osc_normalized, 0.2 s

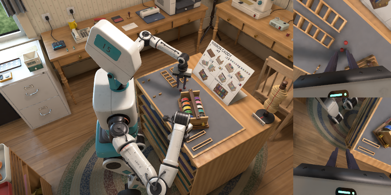R 340 -270 193, 0 0 -100, 79 61 0, 32. L 481 289 66, 0 0 -100, 92 -40 0, 34. Base. Camera 174 -797 1212, 3 66 -75, 99 -11 -6

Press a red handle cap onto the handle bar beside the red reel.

[0.000, 0.000, 0.000, 0.000, 0.000, 0.000, 0.50, 0.001, -0.002, -0.022, 0.000, 0.000, 0.000, 0.47, 0.000, 0.000, 0.000]
